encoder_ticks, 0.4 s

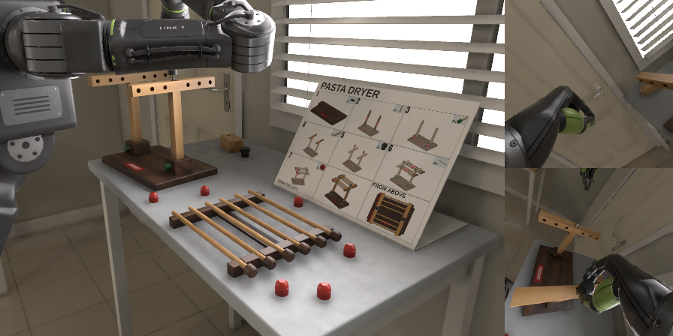R joints 89 44 -60 122 90 -82 24, 391 -76 308, 0 0 -100, 58 81 0, 25, tips 16 27 124, 24 66 125, 6 68 125, -10 42 56, -22 41 51. L joints 82 91 -61 117 -90 47 -170, 471 350 337, 40 -14 -91, -85 31 -42, 0, tips 14 -45 124, 17 -53 125, 6 -45 63, -10 -43 56, -22 -42 51. Torso joints 469. Base. Camera -296 -926 401, 72 61 -33, 65 -76 0
3062,2546,1370,3430,3072,1116,2322,25,16,27,124,24,66,125,6,68,125,-10,42,56,-22,41,51,2984,3079,1351,3381,1026,2584,117,0,14,-45,124,17,-53,125,6,-45,63,-10,-43,56,-22,-42,51,469,0,0,2048

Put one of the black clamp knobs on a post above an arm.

3044,2554,1363,3445,3056,1128,2324,10,17,47,118,22,56,122,6,57,121,-11,42,56,-21,41,52,2984,3079,1350,3381,1026,2584,116,0,17,-66,114,21,-31,115,6,-44,63,-10,-43,56,-21,-41,51,469,0,0,2048
